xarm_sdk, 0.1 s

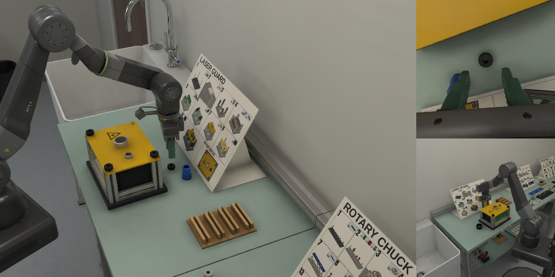R 556 -214 957, 0 0 -100, 56 83 0, 42. Base. Camera -313 -1235 1923, 59 58 -57, 69 -72 -1
arm.set_servo_cartesian([556.4, -213.6, 956.9, -180.0, -0.1, 145.7])
arm.set_gripper_position(321)
base.move(0.0, 0.0, 0.0)

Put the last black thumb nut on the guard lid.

arm.set_servo_cartesian([556.9, -213.3, 943.1, -180.0, -0.1, 145.7])
base.move(0.0, -0.1, 0.0)
